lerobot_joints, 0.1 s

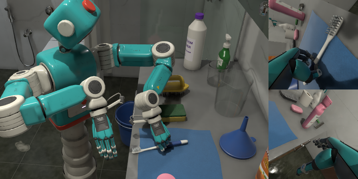R joints 113 33 -90 116 -112 97 -69, 369 -57 113, 9 15 -99, 89 -46 1, 63, tips 10 -8 81, 14 69 82, 3 70 83, -8 70 80, -19 69 68. L joints 107 46 -114 116 49 -59 54, 396 119 3, 12 26 -96, -90 43 0, 3, tips 11 -21 72, 12 -38 73, 4 -29 43, -6 -26 39, -14 -27 35. Torso joints 324. Camera 789 -336 654, -62 53 -58, 65 76 1
{"right_j1.pos": 112.6, "right_j2.pos": 32.7, "right_j3.pos": -89.6, "right_j4.pos": 116.1, "right_j5.pos": -111.8, "right_j6.pos": 97.0, "right_j7.pos": -69.1, "right_grip.pos": 100, "right_thumb_x.pos": 9.8, "right_thumb_y.pos": -7.6, "right_thumb_z.pos": 81.3, "right_index_x.pos": 13.9, "right_index_y.pos": 69.4, "right_index_z.pos": 82.1, "right_middle_x.pos": 2.6, "right_middle_y.pos": 69.9, "right_middle_z.pos": 82.7, "right_ring_x.pos": -8.3, "right_ring_y.pos": 70.1, "right_ring_z.pos": 80.3, "right_little_x.pos": -18.6, "right_little_y.pos": 68.6, "right_little_z.pos": 67.6, "left_j1.pos": 107.5, "left_j2.pos": 46.3, "left_j3.pos": -113.9, "left_j4.pos": 115.5, "left_j5.pos": 48.8, "left_j6.pos": -59.3, "left_j7.pos": 54.3, "left_grip.pos": 4, "left_thumb_x.pos": 11.2, "left_thumb_y.pos": -20.7, "left_thumb_z.pos": 72.0, "left_index_x.pos": 12.1, "left_index_y.pos": -38.2, "left_index_z.pos": 72.8, "left_middle_x.pos": 4.1, "left_middle_y.pos": -28.6, "left_middle_z.pos": 43.5, "left_ring_x.pos": -6.5, "left_ring_y.pos": -26.2, "left_ring_z.pos": 39.3, "left_little_x.pos": -14.1, "left_little_y.pos": -26.7, "left_little_z.pos": 34.9, "t1.pos": 324.3}

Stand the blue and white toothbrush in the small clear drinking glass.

{"right_j1.pos": 112.6, "right_j2.pos": 32.8, "right_j3.pos": -89.6, "right_j4.pos": 116.2, "right_j5.pos": -111.8, "right_j6.pos": 97.1, "right_j7.pos": -69.1, "right_grip.pos": 100, "right_thumb_x.pos": 9.8, "right_thumb_y.pos": -7.6, "right_thumb_z.pos": 81.3, "right_index_x.pos": 13.9, "right_index_y.pos": 69.4, "right_index_z.pos": 82.1, "right_middle_x.pos": 2.6, "right_middle_y.pos": 69.8, "right_middle_z.pos": 82.7, "right_ring_x.pos": -8.3, "right_ring_y.pos": 70.0, "right_ring_z.pos": 80.3, "right_little_x.pos": -18.6, "right_little_y.pos": 68.6, "right_little_z.pos": 67.6, "left_j1.pos": 110.0, "left_j2.pos": 46.8, "left_j3.pos": -112.6, "left_j4.pos": 116.6, "left_j5.pos": 52.2, "left_j6.pos": -60.9, "left_j7.pos": 52.7, "left_grip.pos": 0, "left_thumb_x.pos": 12.1, "left_thumb_y.pos": -26.6, "left_thumb_z.pos": 69.8, "left_index_x.pos": 13.1, "left_index_y.pos": -32.4, "left_index_z.pos": 69.8, "left_middle_x.pos": 4.1, "left_middle_y.pos": -28.6, "left_middle_z.pos": 43.4, "left_ring_x.pos": -6.5, "left_ring_y.pos": -26.2, "left_ring_z.pos": 39.3, "left_little_x.pos": -14.0, "left_little_y.pos": -26.8, "left_little_z.pos": 34.8, "t1.pos": 324.3}
